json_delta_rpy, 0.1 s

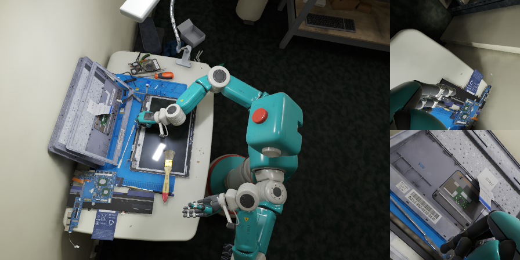R 553 -53 30, 42 16 -89, 91 -7 42, 0, tips 14 29 53, 11 32 82, 4 28 49, -7 27 44, -15 25 40. L 349 234 202, 99 10 10, -7 -27 96, 63, tips 10 8 81, 14 -69 82, 3 -70 83, -8 -70 80, -19 -69 68. Camera 409 274 862, -8 -38 -92, -99 -10 12

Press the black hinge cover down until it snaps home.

{"right": {"position": {"x": -7.6, "y": -4.0, "z": 12.7}, "rotation": {"roll": 0.9, "pitch": 0.1, "yaw": -0.9}}, "left": {"position": {"x": -0.5, "y": 0.0, "z": 0.2}}}
